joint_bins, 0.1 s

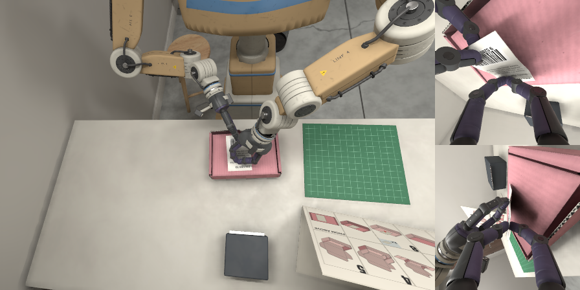R joints 41 26 -111 112 62 -44 -141, 399 -38 913, 81 47 -35, -39 -1 -92, 0, tips 0 -4 144, 0 8 145. L joints 87 3 -110 74 -41 -3 55, 469 -28 894, 22 -42 -88, 33 88 -34, 0, tips 0 3 145, 0 -7 146. Torso joints 546. Base. Camera 659 20 1573, -33 -16 -93, -8 99 -15

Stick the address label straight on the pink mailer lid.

127 128 128 127 128 129 128 0 128 128 128 128 128 128 128 128 128 128 128 128 128 0 128 128 128 128 128 128 128 128 128 128
